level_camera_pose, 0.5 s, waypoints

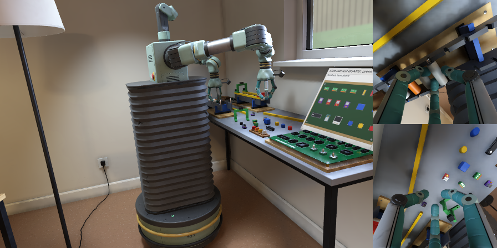R 413 234 1391, 0 100 0, -96 1 -27, 30, tips 0 -23 147, 20 12 147, -20 12 147. L 172 280 1689, 1 100 0, 26 0 -97, 21, tips 0 23 147, 14 -9 145, -14 -9 145. Base. Camera 1093, -2 24 97, 100 10 0
R603558598500600500404501473030t500500500i500500500m500500500 L543570672501600500526500403021t500500500i500500500m500500500 B500500500

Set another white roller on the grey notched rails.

R603558598501600500404501473030 L543570672501600500526500403024t500502500i501499500m498499500
